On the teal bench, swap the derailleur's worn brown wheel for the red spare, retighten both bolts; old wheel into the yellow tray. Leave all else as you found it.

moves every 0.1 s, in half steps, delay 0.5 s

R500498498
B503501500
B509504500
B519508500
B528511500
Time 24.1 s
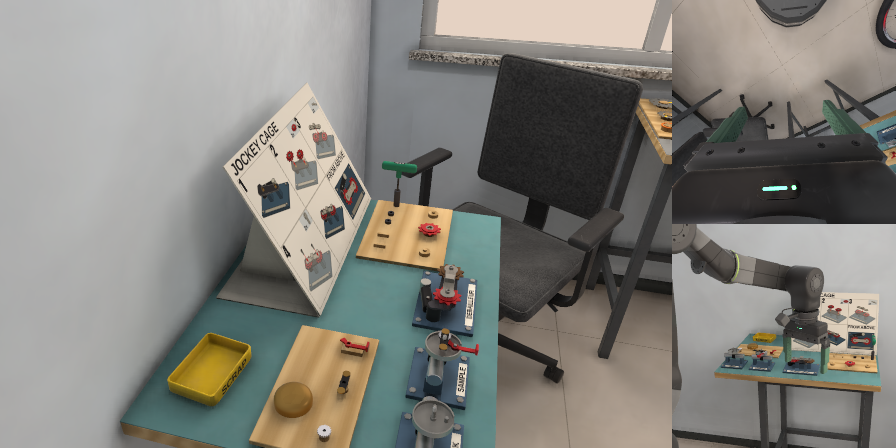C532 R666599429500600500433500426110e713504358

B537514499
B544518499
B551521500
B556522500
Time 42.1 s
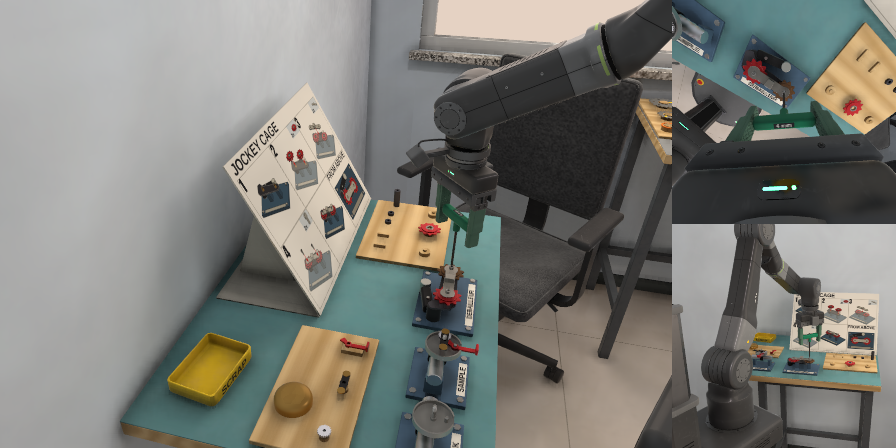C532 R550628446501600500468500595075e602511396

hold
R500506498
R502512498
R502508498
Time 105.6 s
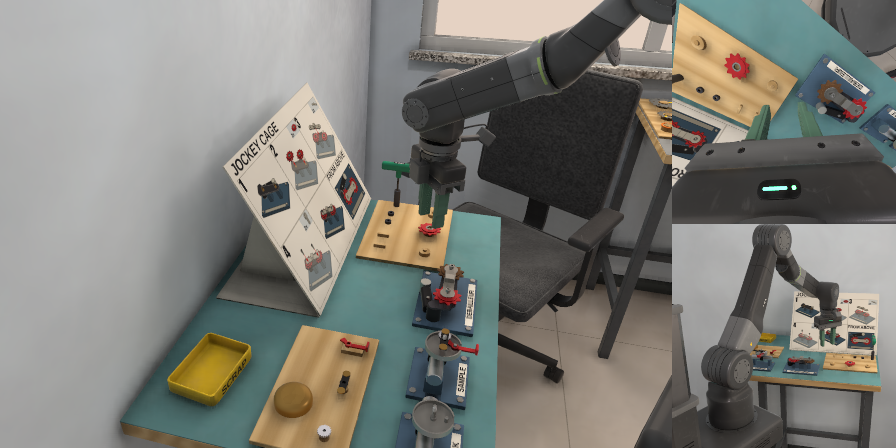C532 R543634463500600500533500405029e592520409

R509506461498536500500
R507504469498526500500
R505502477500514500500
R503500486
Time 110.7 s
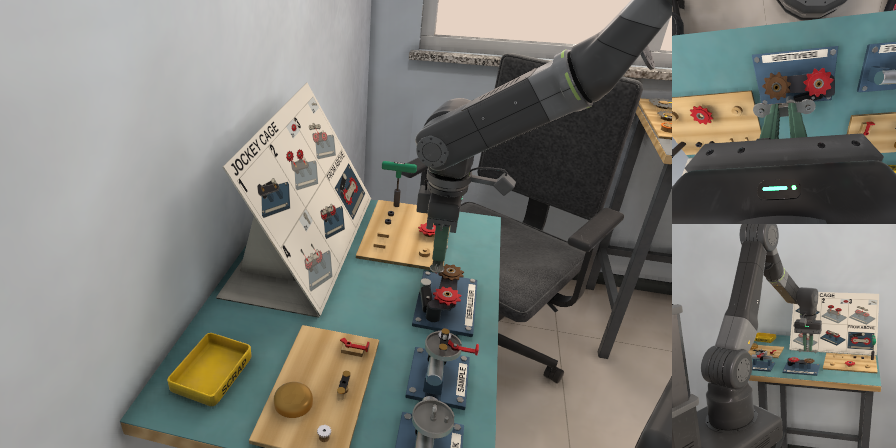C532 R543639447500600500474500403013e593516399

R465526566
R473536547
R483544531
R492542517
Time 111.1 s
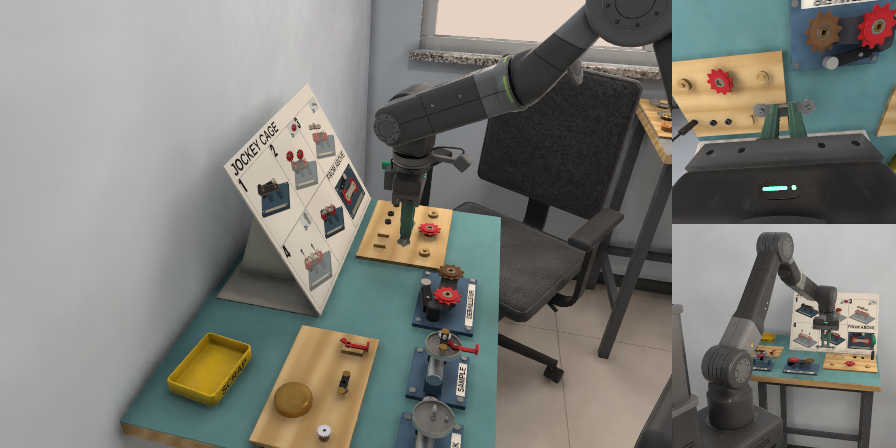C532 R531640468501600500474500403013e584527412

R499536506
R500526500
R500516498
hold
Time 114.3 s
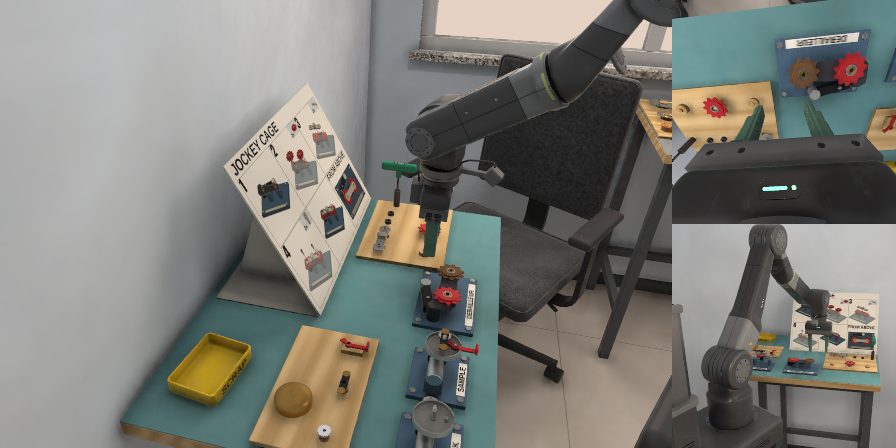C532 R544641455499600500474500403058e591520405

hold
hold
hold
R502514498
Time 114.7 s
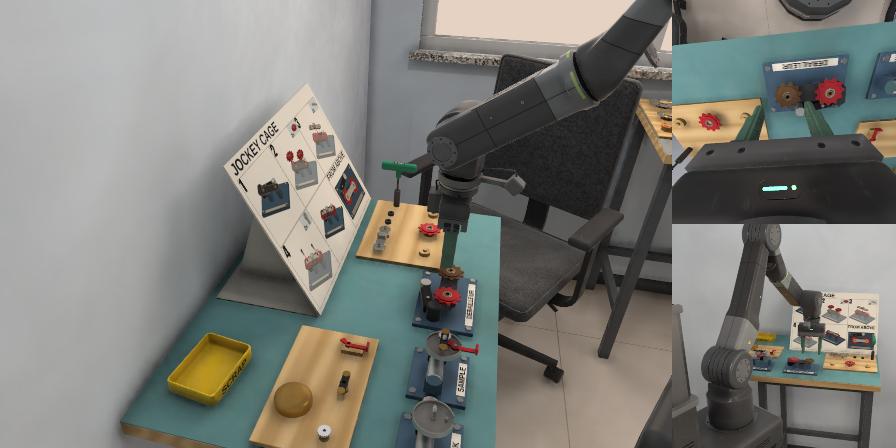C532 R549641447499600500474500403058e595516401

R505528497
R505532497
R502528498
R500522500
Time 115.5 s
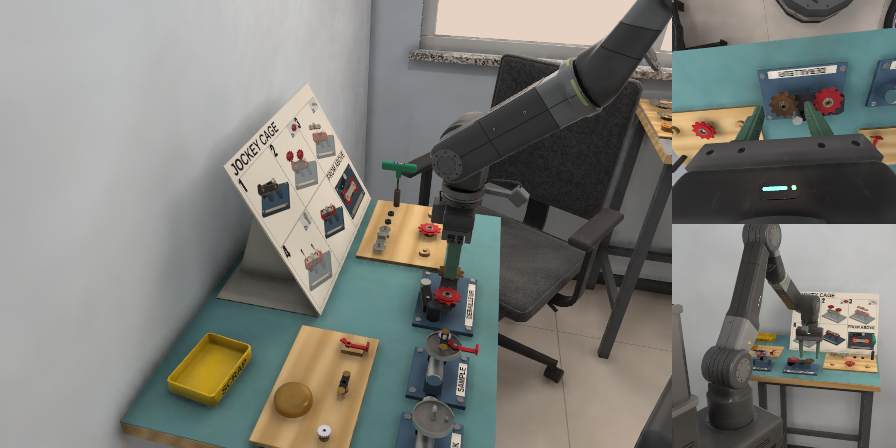C532 R551645446500600500474500403058e593517402

R502500498500500500460
R502500500500500500460
hold
R500498498500500500460
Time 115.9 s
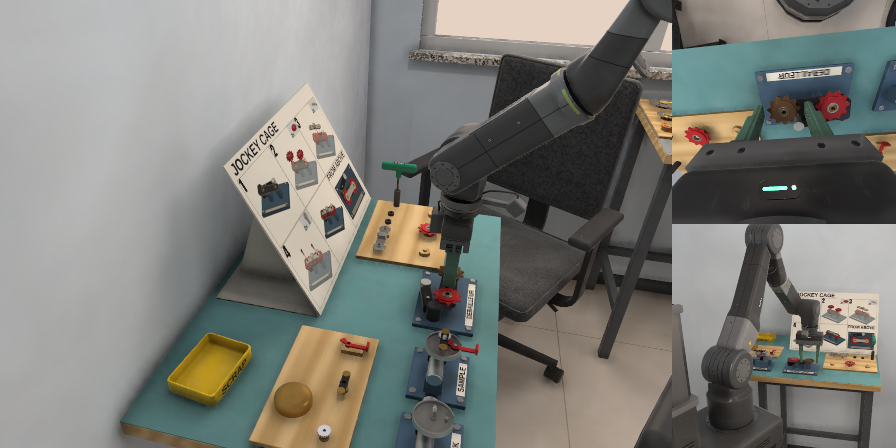C532 R550649446500600500474500403058e590519403

R500498498500500500490
R502498498500500500490
R502498500500500500490
hold
hold
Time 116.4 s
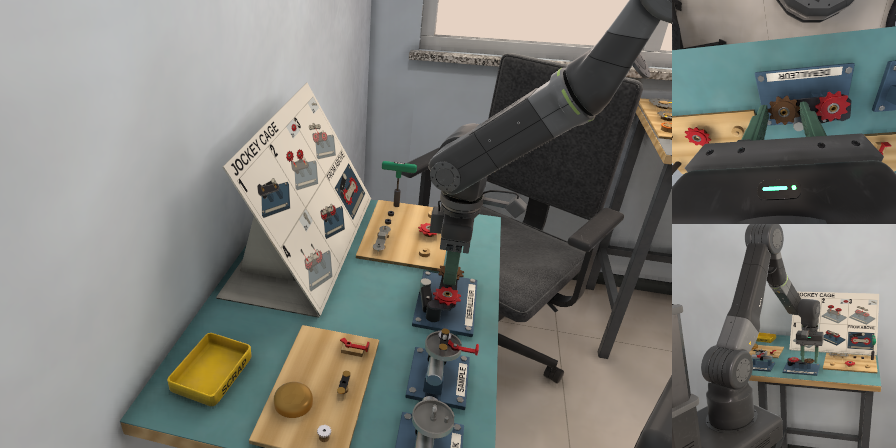C532 R551649446500600500474500403045e590519403

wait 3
R500484498
R500468498
R498452498
R491440494500502500500
R478440487500504500500
R464448480500504500500
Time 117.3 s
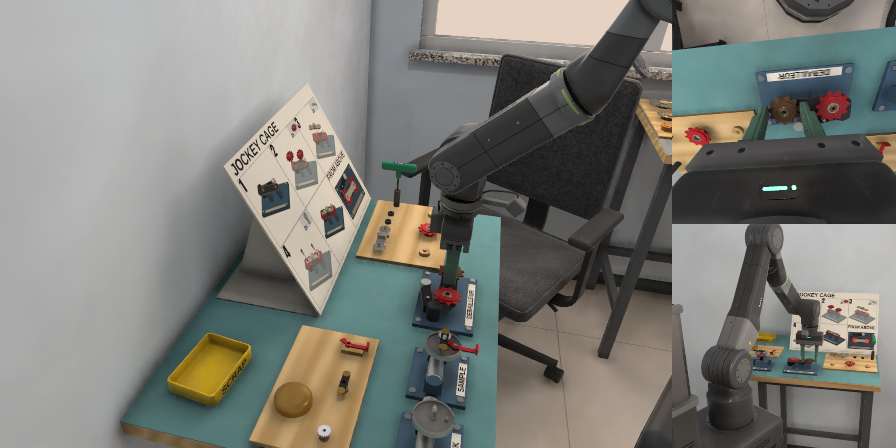C532 R551649446500600500474500403045e590519403

R445462471500504500500
R433478462500504500500
R420490455500504500500
R410496451
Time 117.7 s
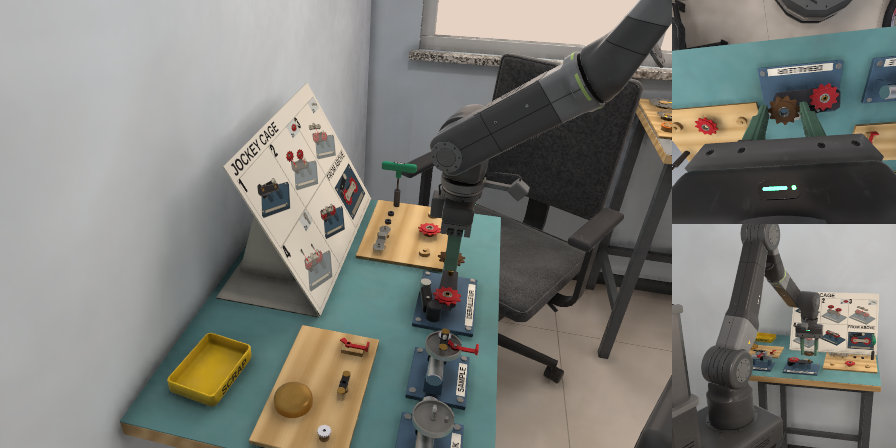C532 R549640445500600500474500404045e596515399

R407500450500504502500
R407500450500504502500
R407498450500504502500
R407498449500504500500
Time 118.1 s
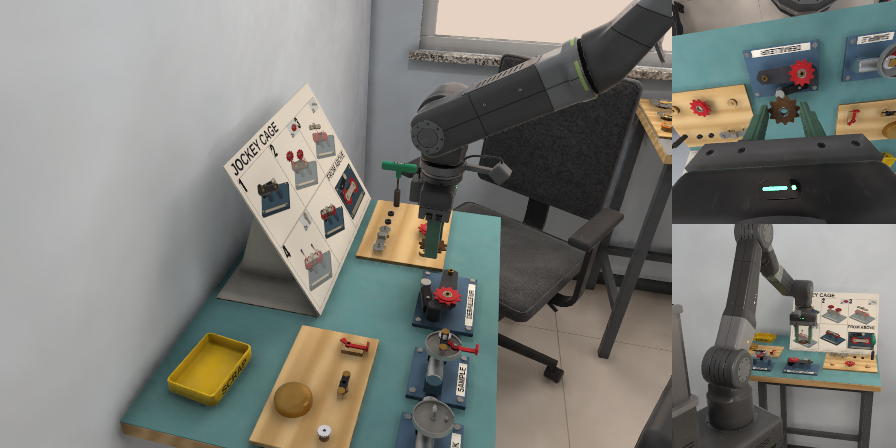C532 R538631439500600500471500404045e594514394

R407498449500504500500
R407500450500504502500
R408500453500504502500
R408498451
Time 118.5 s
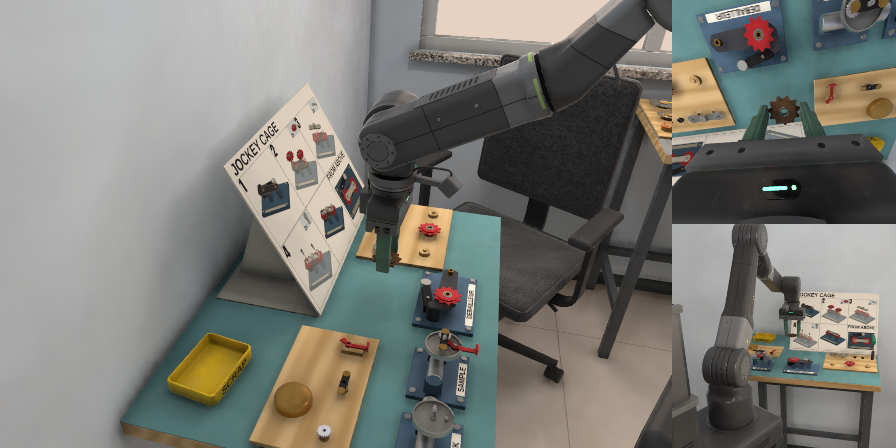C532 R517631428500600500468500405045e583520390

R407498450500502502500
R407498450500504502500
R410500453500504502500
R414502454500504502500
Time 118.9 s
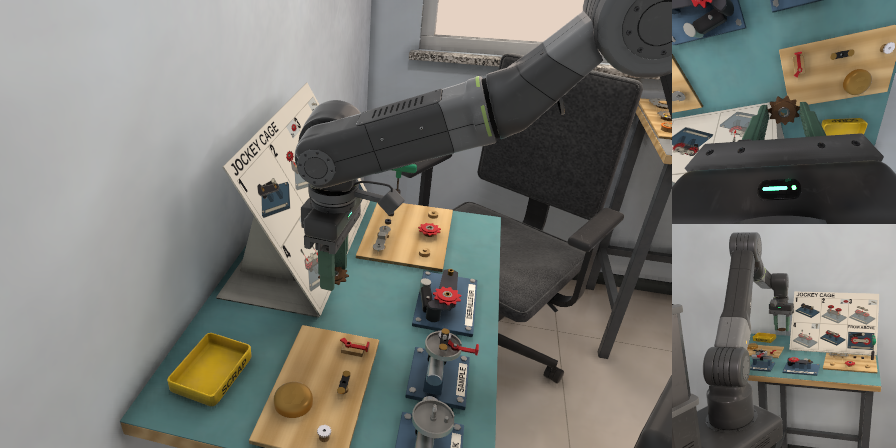C532 R496631417501600500465501406045e571528386

R427510461500504502500
R443520469
R466524480
R484524490
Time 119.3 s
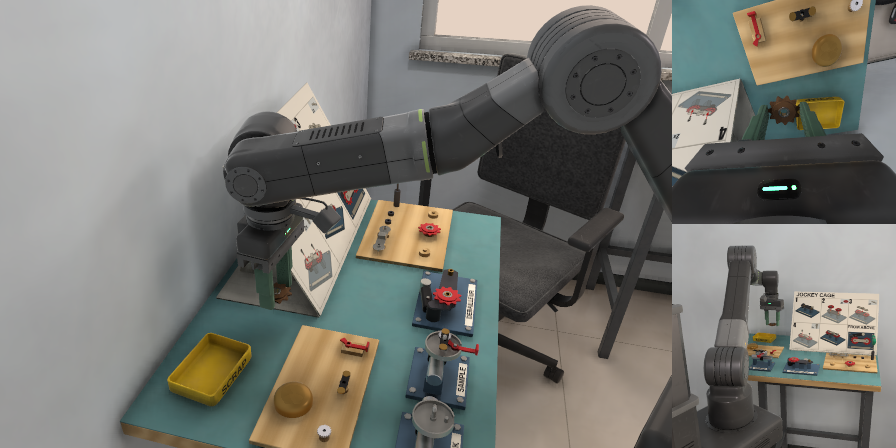C532 R475631406500600500463500407045e558541381

R497514497500502500500
hold
hold
hold
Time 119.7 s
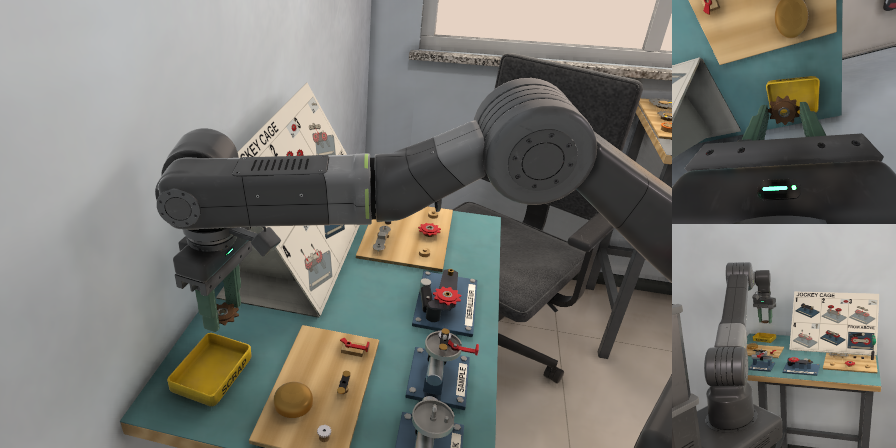C532 R458634398500600500460500408045e547557377

hold
hold
R504496501
hold
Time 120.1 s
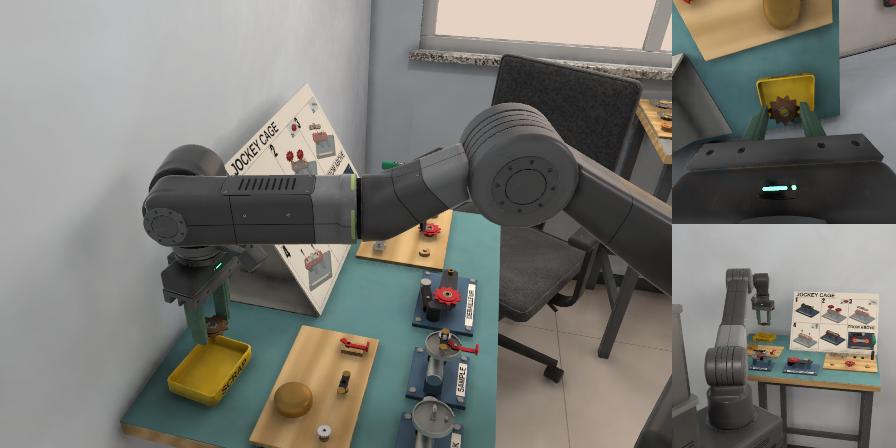C532 R456637396500600500459500409045e545562376

hold
R504498501
hold
R502500500
R498518500500498500500
R495540497
R495554497500498502500
R495554497500496502500
R498550500
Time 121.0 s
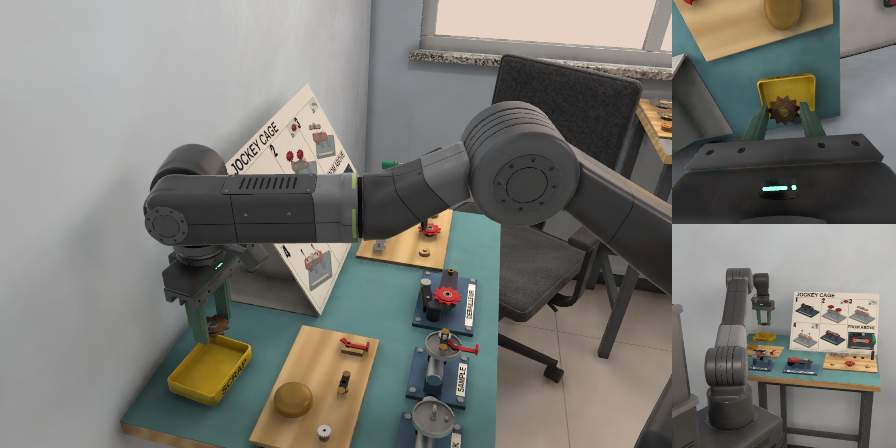C532 R456637396500600500460500409045e545561376

R502544500
R504536501
R502526500
R502516500
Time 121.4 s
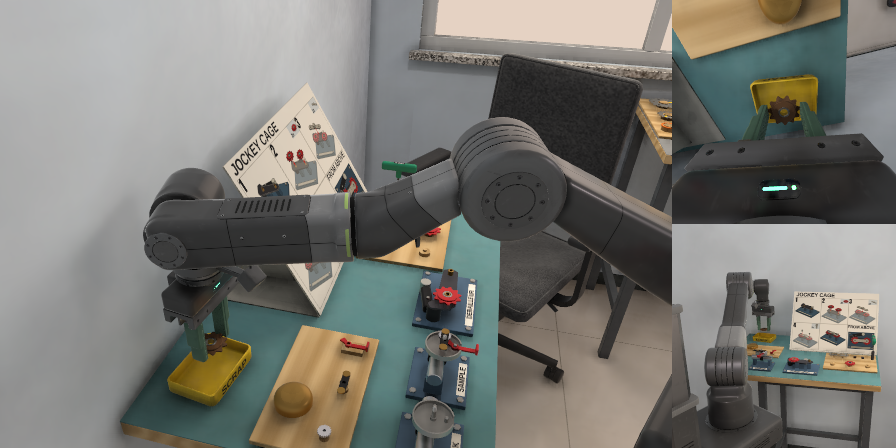C532 R454647396500600500461500408045e543566376

R502510498
R502504498
hold
hold
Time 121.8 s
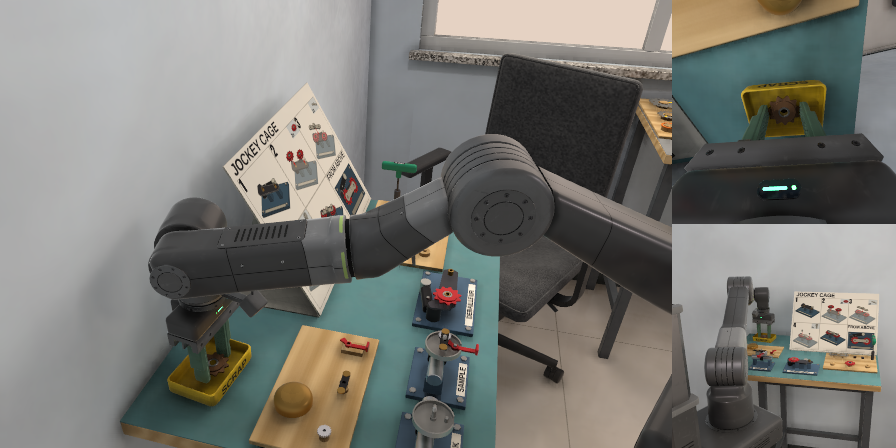C532 R454656396500600500462500408045e541570376

R504500501500500500510
R504500501500500500508
hold
hold
R502498500
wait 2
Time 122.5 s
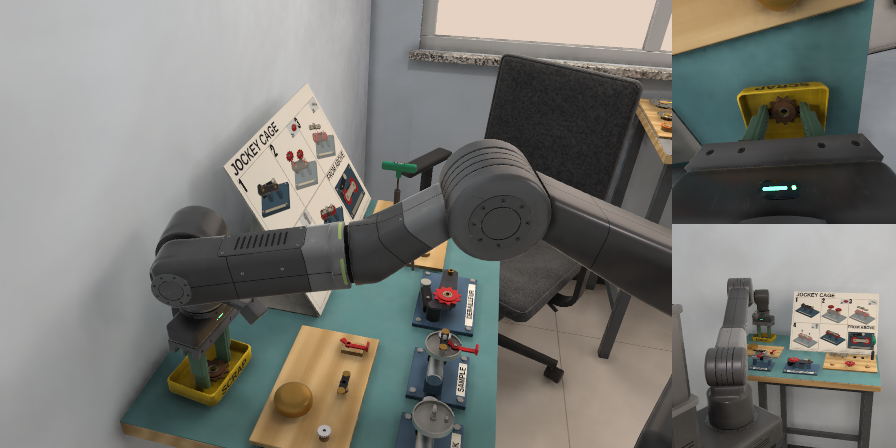C532 R454658396500600500462500408045e541572376

hold
R502476500
R504452501
R506432501
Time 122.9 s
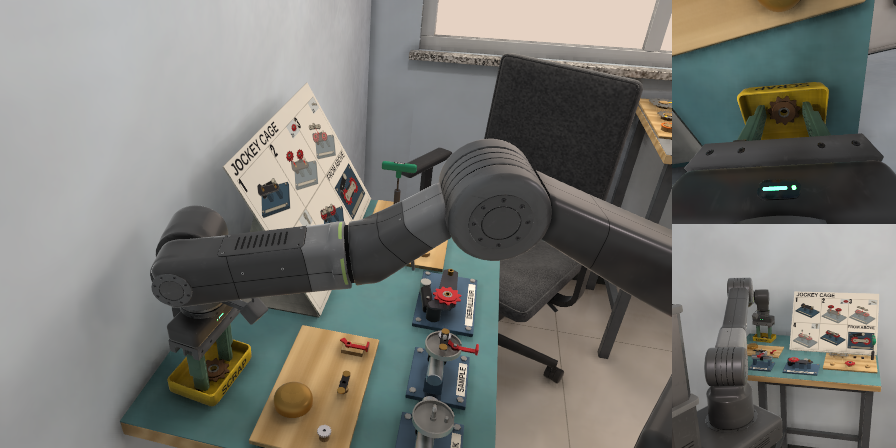C532 R454658396500600500462500408053e541572376

R510424502500498500511
R521424505
R533432507500498500500
R548448513500498500500
R562464516500498500500
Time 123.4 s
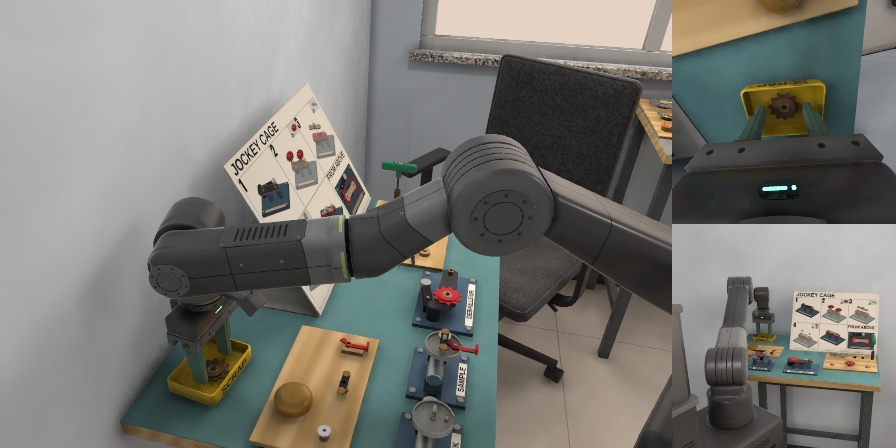C532 R454654396500600500462500408053e541570376

R579480522500498500500
R592490529500498500500
R596496540500498500500
R595498550500496500500
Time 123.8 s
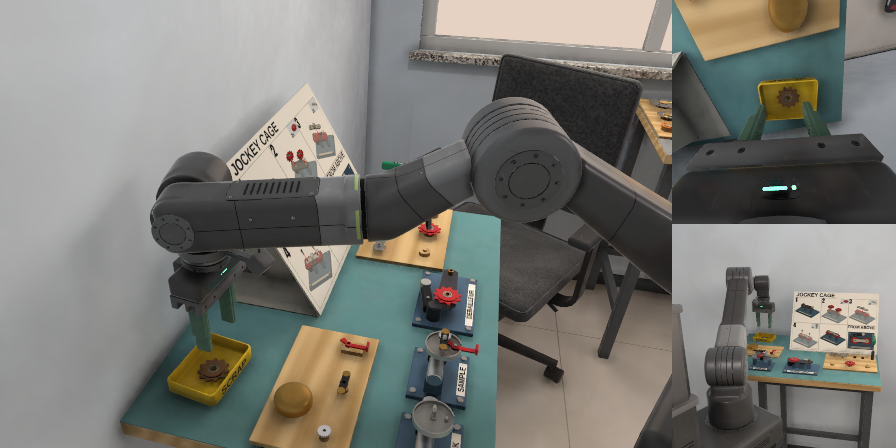C532 R458638397500600500463500407057e547559376

R589498561
R583496570500498498500
R575498578500498498500
R570498583
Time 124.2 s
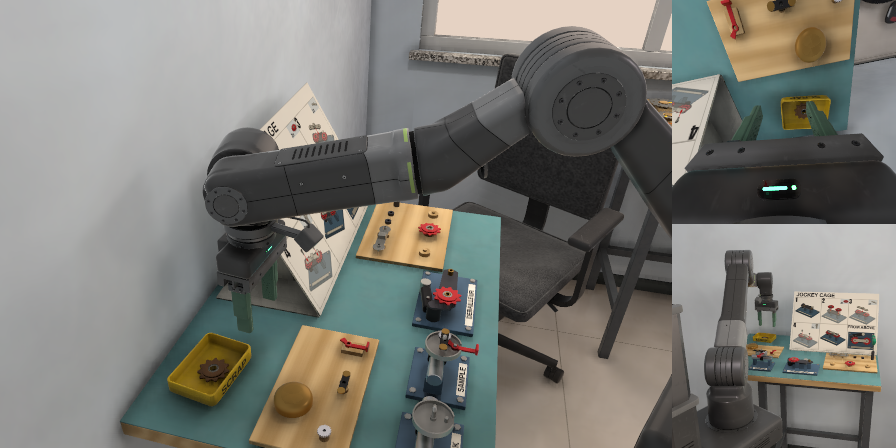C532 R474634402499600500465500406064e558541379

R567498587500498500500
R565498586
R565498586500498500500
R564498588
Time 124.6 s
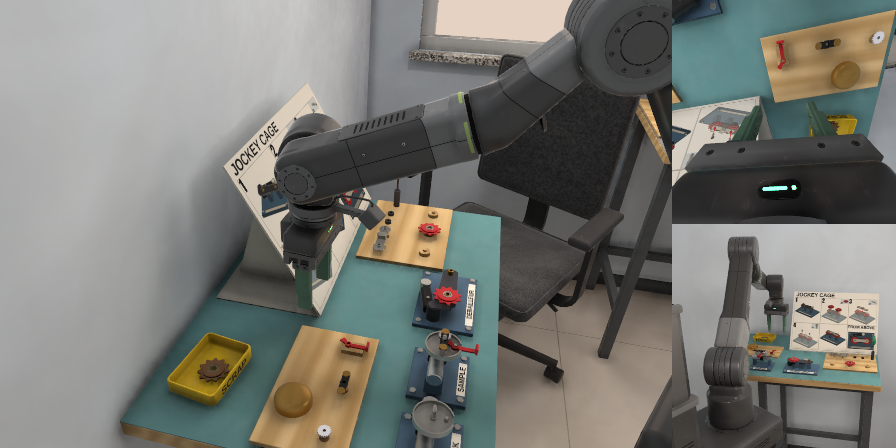C532 R494633415499600500467500406064e569530385

R564498588502498498500
R565498586502496498500
R565498586
R565498586500498500500
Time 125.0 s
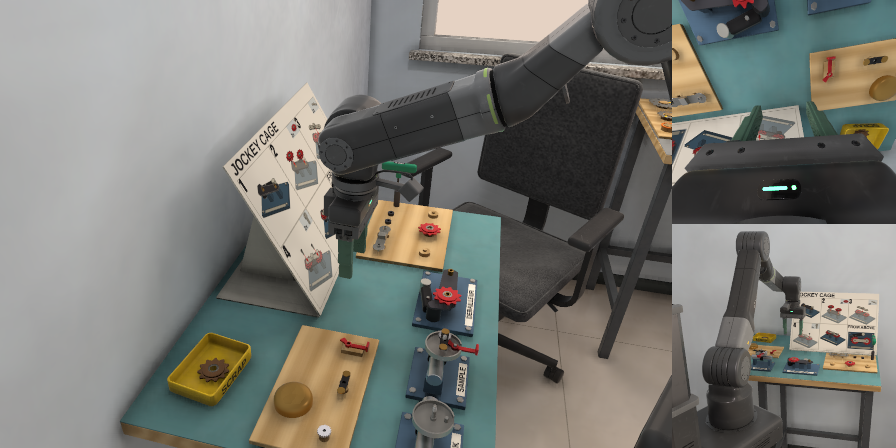C532 R508634434500600500468500405064e576526394

R563498586
R563500586500498500500
R559500583
R557502576
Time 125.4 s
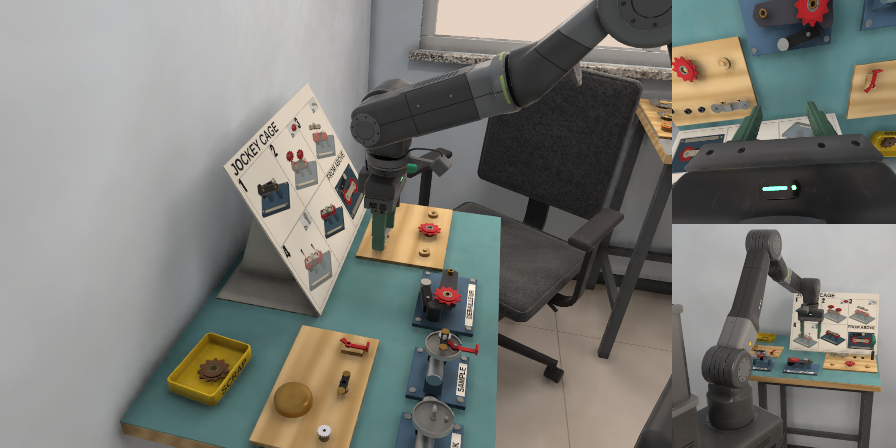C532 R522633453500600500470500405064e582524403

R549512564502498500500
R539524554
R528534539500498498500
R519538525500496498500
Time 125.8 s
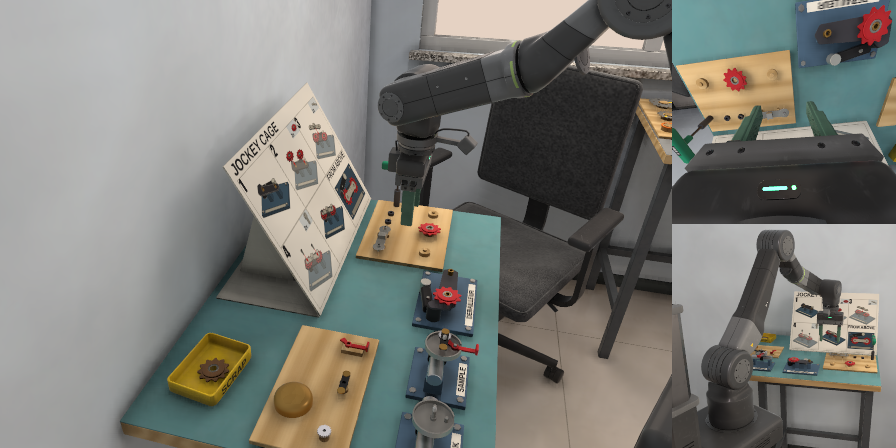C532 R536633472500600500472499404064e587525413

R511536513
R507530506
R504522501
R500514498
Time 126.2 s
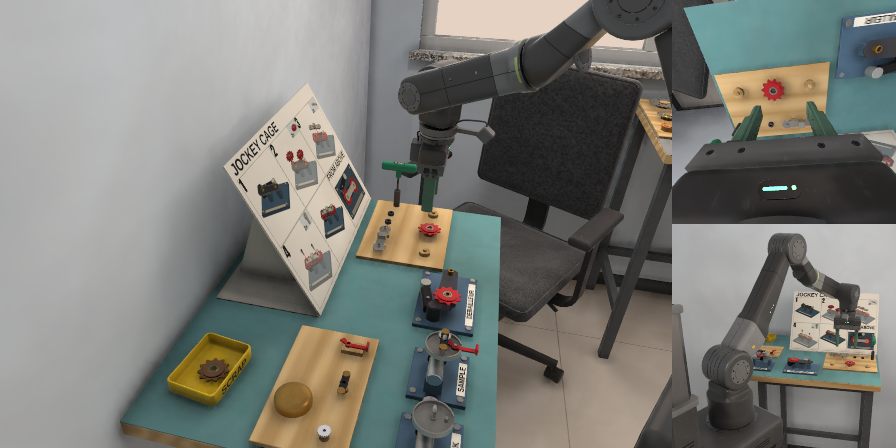C532 R546636487499600500473500404064e590528422

hold
R500500498
hold
hold
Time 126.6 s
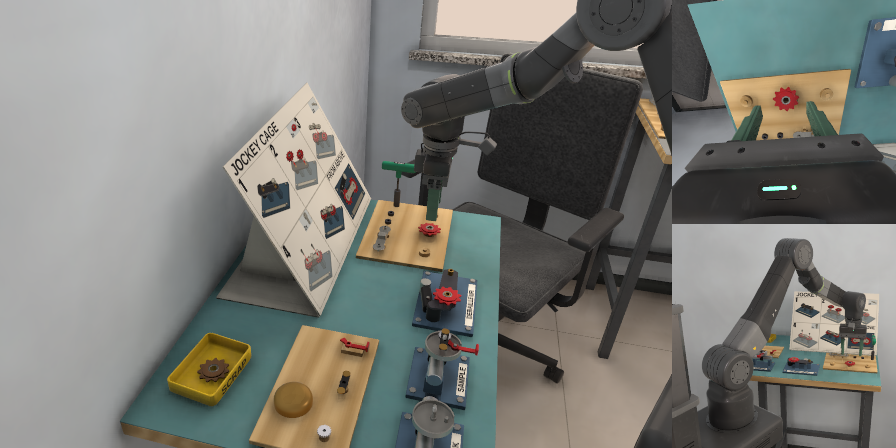C532 R549644491500600500475500403064e589532427

hold
hold
R499498496
hold
hold
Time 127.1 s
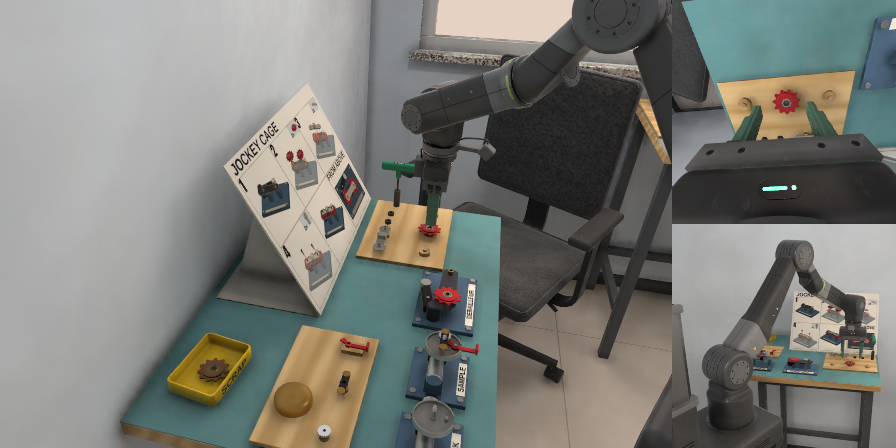C532 R549647491500600500474500403064e588533428

hold
R498514498
R495528495
R497532495
R498528498
R500522498
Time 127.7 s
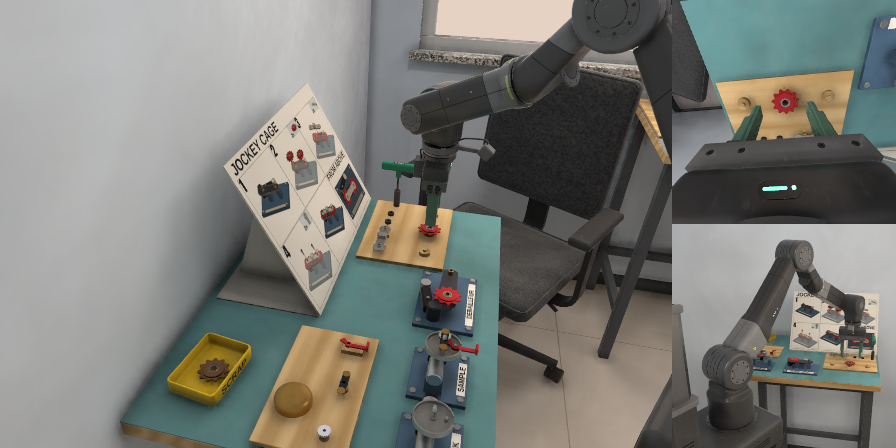C532 R549646491500600500474500403064e588533427

R500516498
hold
hold
R502498498500500500460
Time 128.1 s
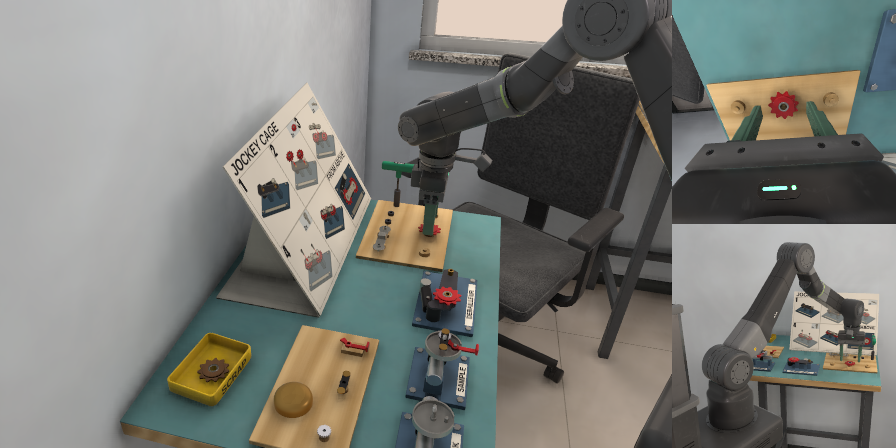C532 R548652491500600500474500403064e586535429

R502498498500500500460
R502498500500500500460
R500498500
R500498498500500500460
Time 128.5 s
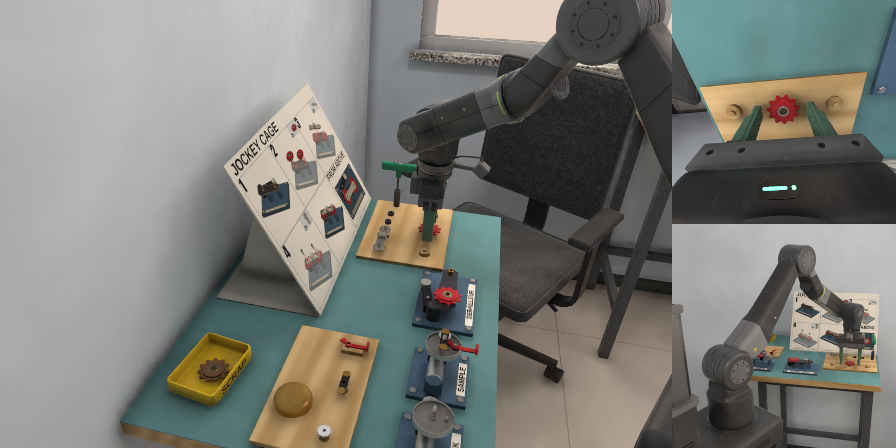C532 R548655491500600500474500403064e585537430

R500500498500500500490
R500500498502500502490
R500500498502500502490
R502500498500500500500
hold
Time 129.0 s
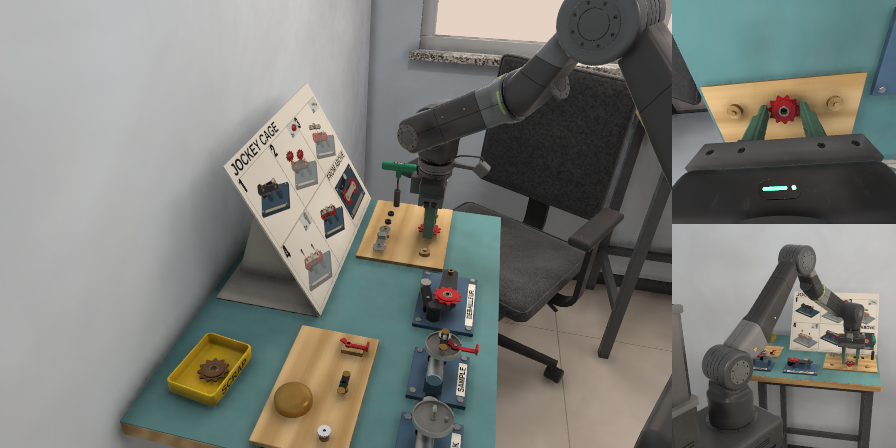C532 R548655491500600500474500403045e585537430

hold
hold
hold
R500486498
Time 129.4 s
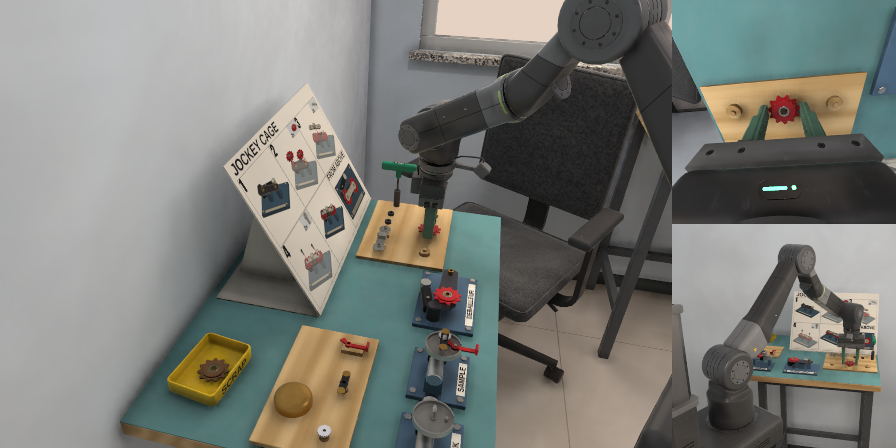C532 R548655491499600500474500403045e585537430

R500470498
R502456492
R502452482
R502456462
R503464439
R504476417
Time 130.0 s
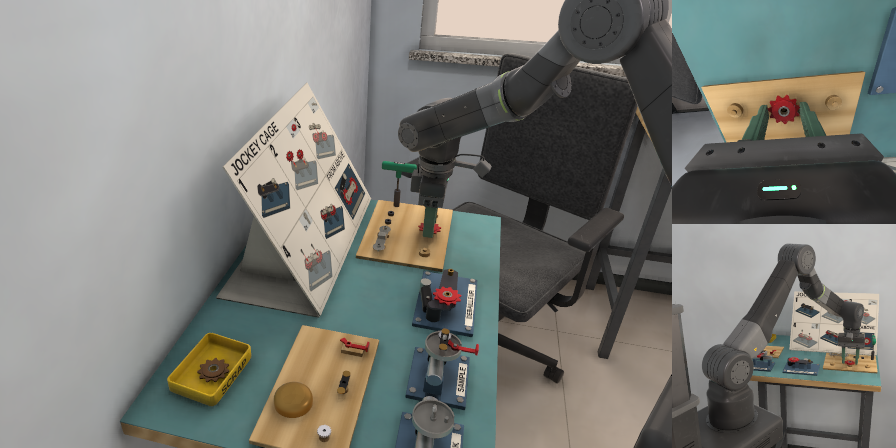C532 R548653491500600500474500403045e585537429

R507488403
R507494403
R505498411
R505500421
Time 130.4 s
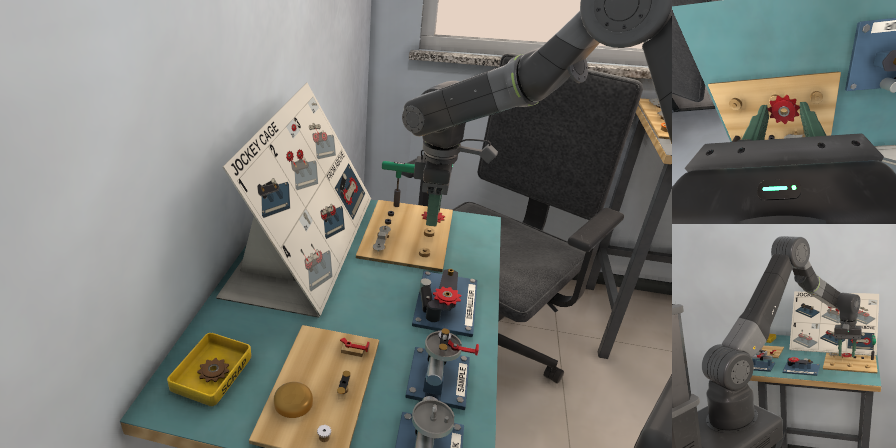C532 R548644485500600500474500403045e589530424

R505500430
R505502442
R505506452
R504512464
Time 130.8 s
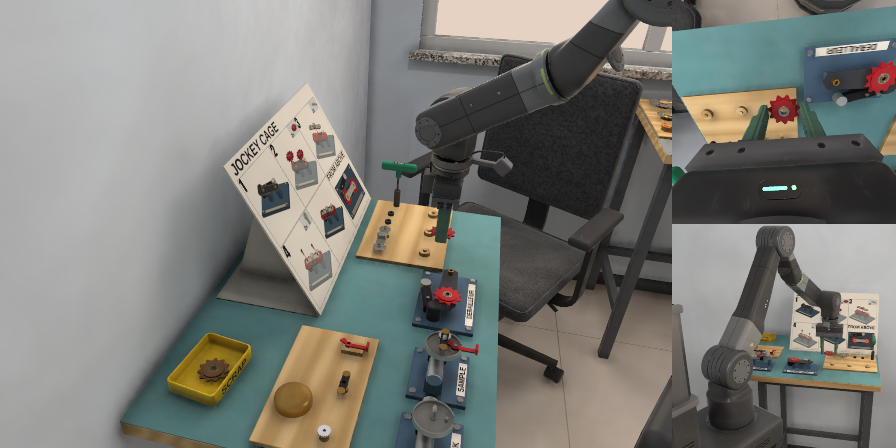C532 R549642464500600501474500403045e592522412

R504516474
R503514486
R501510494
hold
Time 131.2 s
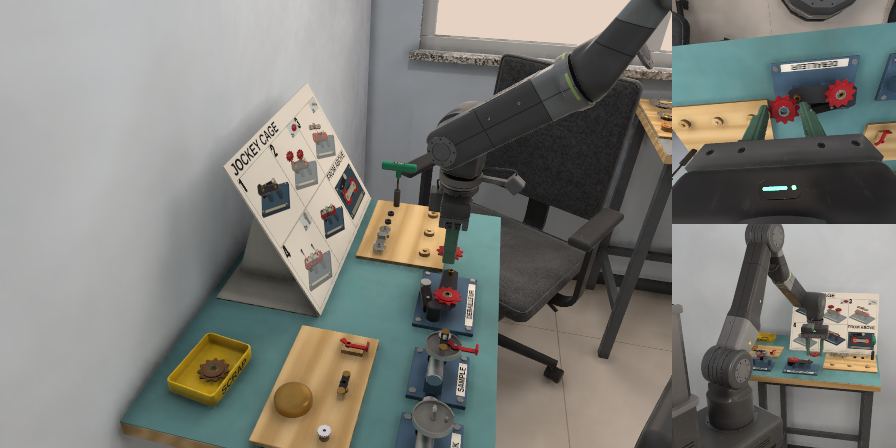C532 R550642450500600500474500403045e594517403

hold
hold
R502504500
R502510500
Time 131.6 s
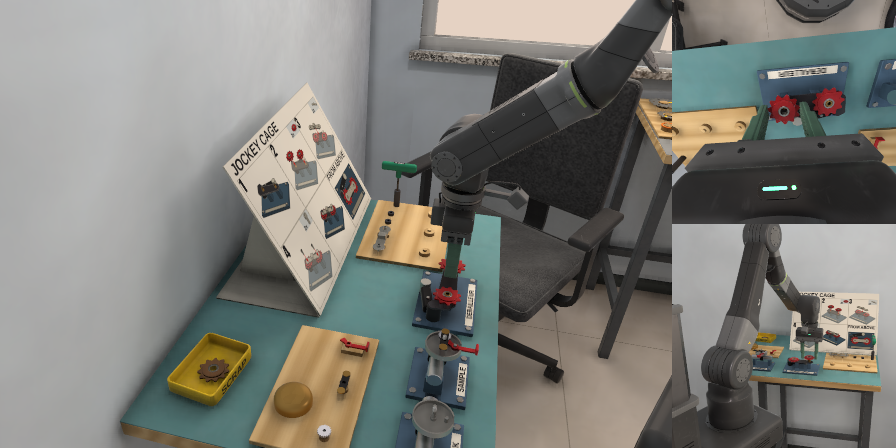C532 R550646446500600500474500403045e593517401

hold
R502502498
hold
hold
R502504498
